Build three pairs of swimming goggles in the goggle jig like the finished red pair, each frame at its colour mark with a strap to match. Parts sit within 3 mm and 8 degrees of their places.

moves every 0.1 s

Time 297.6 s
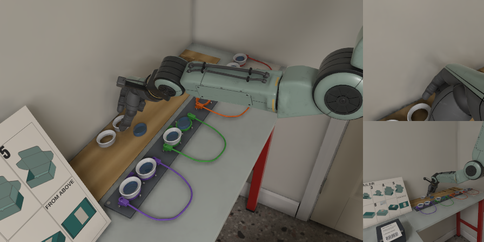C541 R459658440456589490480501598035t519519648i520594650m508552590r487548580e570589379

R500506500
R500506500
R500504501500499500500
R500503501
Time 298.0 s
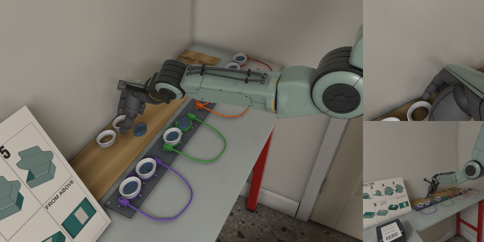C541 R459661440456589490480501598035t519519648i520594650m508552590r487548580e569589379

R500503500
hold
R500501500
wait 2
Rt500501500i500499500
Rt500504500i500496500
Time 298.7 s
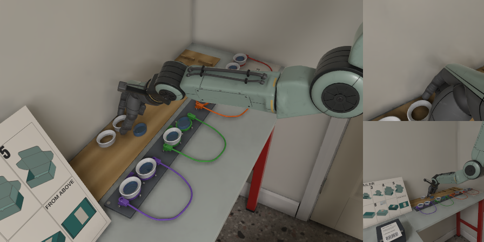C541 R459662440456589490480501598035t519519648i520593650m508552590r487548580e569589379

Rt500505500i500495500
Ri500495500
Rt500504500i500495500
Ri500495500
